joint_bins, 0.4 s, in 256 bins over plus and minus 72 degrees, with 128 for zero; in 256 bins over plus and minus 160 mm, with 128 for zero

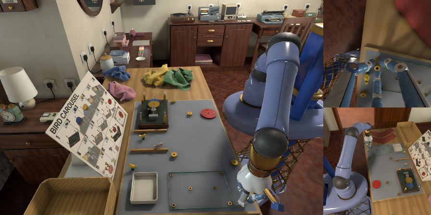R joints -66 48 -1 73 1 59 82, 298 520 44, 0 0 -100, 96 -29 0, 9, tips 0 -12 147, 10 6 147, -12 7 147. Torso joints 515. Base. Camera 556 849 648, 0 -81 -58, -100 2 -3

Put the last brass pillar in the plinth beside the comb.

128 127 128 128 128 128 128 0 128 129 127 126 127 127 130 127 127 128 128 128 128
